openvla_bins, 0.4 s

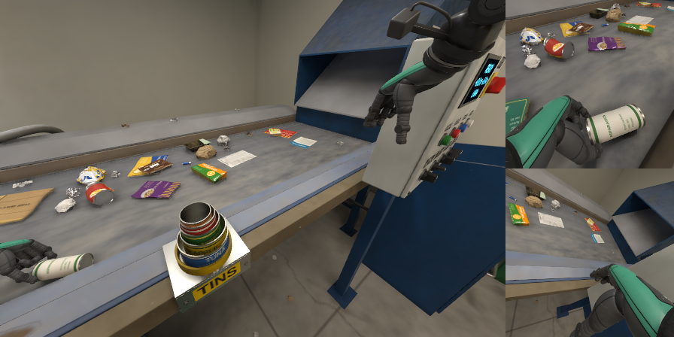R 292 -88 382, 1 87 49, 6 -49 87, 96, tips 15 -12 123, 21 106 124, 4 106 125, -13 107 122, -28 104 102. L -584 279 475, 53 78 33, 21 26 -94, 30, tips 15 -16 124, 15 -77 125, 6 -44 73, -10 -41 65, -21 -39 59. Base. Camera 504, -1 -87 -49

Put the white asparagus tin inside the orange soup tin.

128 128 128 128 128 128 255 128 128 128 128 128 128 128 128 128 128 128 128 128 128 128 128 125 127 128 128 128 37 128 123 127 129 134 127 128 128 126 128 128 126 129 128 127 128 128 128
